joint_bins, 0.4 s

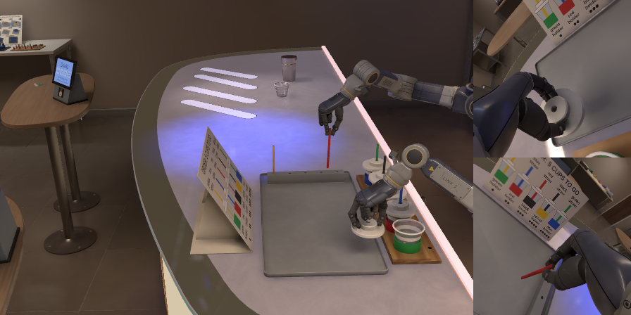R joints 37 95 -68 80 66 -79 36, 624 -172 245, 8 0 -100, 99 9 8, 0, tips 15 33 124, 17 51 125, 6 45 64, -10 42 57, -22 41 52. L joints 47 65 -60 95 43 -87 31, 572 246 121, 1 0 -100, -100 -3 -1, 44, tips 15 -15 124, 24 -74 125, 6 -74 125, -10 -43 57, -22 -41 52. Torso joints 621. Base. Camera 905 1629 917, 2 -92 -39, -100 -1 -4

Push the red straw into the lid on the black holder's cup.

121 134 137 176 134 106 160 1 128 128 128 128 128 128 128 128 128 128 128 128 128 128 128 141 123 132 173 132 99 144 76 128 128 128 128 128 128 128 128 128 128 128 128 128 128 128 128 128 128 128
